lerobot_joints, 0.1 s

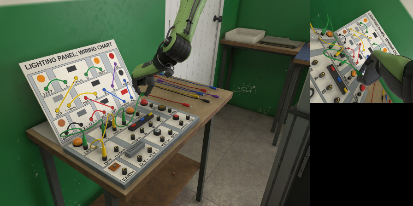R joints -51 67 113 -70 103, 221 -530 958, -16 -22 -96, 56 -83 10, 2, tips 15 35 124, 16 59 126, 7 45 62, -10 43 56. Torso joints 895. Camera 702 93 1332, -58 -67 -47, -76 65 1
{"j1.pos": -50.9, "j2.pos": 66.9, "j3.pos": 112.5, "j4.pos": -69.8, "j5.pos": 103.2, "grip.pos": 2, "thumb_x.pos": 14.8, "thumb_y.pos": 35.5, "thumb_z.pos": 124.2, "index_x.pos": 16.4, "index_y.pos": 58.9, "index_z.pos": 125.5, "middle_x.pos": 6.7, "middle_y.pos": 45.4, "middle_z.pos": 62.3, "ring_x.pos": -10.2, "ring_y.pos": 42.6, "ring_z.pos": 56.3, "t1.pos": 895.0}

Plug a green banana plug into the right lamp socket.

{"j1.pos": -56.4, "j2.pos": 75.2, "j3.pos": 108.8, "j4.pos": -58.0, "j5.pos": 106.8, "grip.pos": 0, "thumb_x.pos": 16.8, "thumb_y.pos": 44.5, "thumb_z.pos": 121.4, "index_x.pos": 17.6, "index_y.pos": 49.4, "index_z.pos": 122.5, "middle_x.pos": 6.7, "middle_y.pos": 45.4, "middle_z.pos": 62.2, "ring_x.pos": -10.2, "ring_y.pos": 41.9, "ring_z.pos": 56.9, "t1.pos": 892.2}
